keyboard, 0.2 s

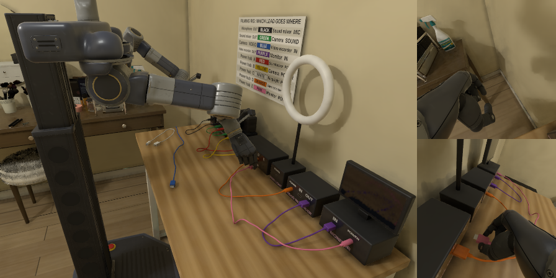R 176 521 869, 29 95 10, 35 -1 -94, 5, tips 16 33 125, 15 61 125, 7 45 63, -10 43 56, -22 42 51. L -110 465 1475, 30 95 12, 38 0 -93, 9, tips 17 -30 107, 17 -65 108, 7 -43 74, -10 -40 66, -21 -39 60. Base. Camera 567, 0 43 91, 100 0 0

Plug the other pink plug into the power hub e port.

R> d9 w4 x5
